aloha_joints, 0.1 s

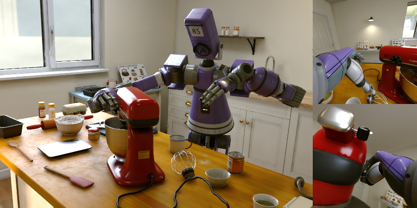R joints 81 46 -57 57 -1 46 90, 674 -220 263, 48 80 -36, 42 15 90, 8, tips 15 34 124, 25 58 126, 6 56 124, -10 43 56. L joints 94 58 -57 116 58 -56 71, 561 128 316, 32 -54 -78, -94 -7 -34, 96, tips 15 12 123, 21 -105 125, 4 -106 126, -12 -107 122. Torso joints 486. Base. Camera 1748 428 587, -89 -38 -23, -40 92 3
[1.648, 1.009, -0.993, 2.024, 1.007, -0.971, 1.234, 1.00, 0.015, 0.012, 0.123, 0.021, -0.105, 0.125, 0.004, -0.106, 0.126, -0.012, -0.107, 0.122, 1.413, 0.804, -0.998, 0.987, -0.018, 0.804, 1.570, 0.09, 0.015, 0.034, 0.124, 0.025, 0.058, 0.126, 0.006, 0.056, 0.124, -0.010, 0.043, 0.056, 0.486, 0.000, 0.000, 0.000]

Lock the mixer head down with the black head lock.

[1.648, 1.011, -0.992, 2.030, 1.005, -0.973, 1.238, 1.00, 0.015, 0.013, 0.122, 0.021, -0.105, 0.124, 0.004, -0.106, 0.125, -0.013, -0.107, 0.122, 1.409, 0.819, -0.997, 1.006, -0.017, 0.801, 1.572, 0.00, 0.019, 0.055, 0.116, 0.021, 0.041, 0.119, 0.006, 0.049, 0.122, -0.010, 0.043, 0.056, 0.486, 0.000, 0.000, 0.000]
